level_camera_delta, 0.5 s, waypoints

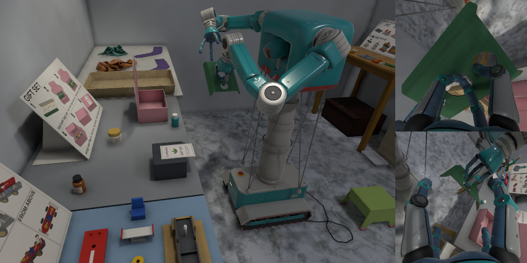R 95 339 1294, 15 65 -74, -98 0 -20, 126, tips 0 -72 123, 73 0 123, 0 73 123, -72 0 123. L 126 423 1141, -9 87 48, 17 49 -86, 73, tips 0 34 123, 5 0 122, 0 -52 124, -5 0 122. Base. Camera 1365, 1 54 84, 100 -3 0

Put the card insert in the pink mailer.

R500501500500501500500t500500500i500500500m500500500r500500500 L498495508502500501485t500488496i498500499m500511500r501500499 B500500500
